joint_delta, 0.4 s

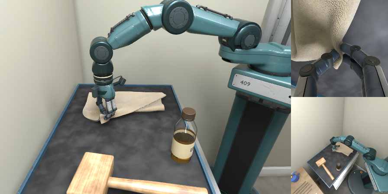R joints 49 -12 68 55 0 57 -129, 507 -370 927, 0 0 -100, -4 100 0, 1, tips 0 -8 123, 10 7 124, -10 8 124. Torso joints 772. Camera 838 87 1316, -66 -56 -50, -66 75 4

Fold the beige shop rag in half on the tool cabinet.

R493552470427501603591499t500514493i500490496m500490496
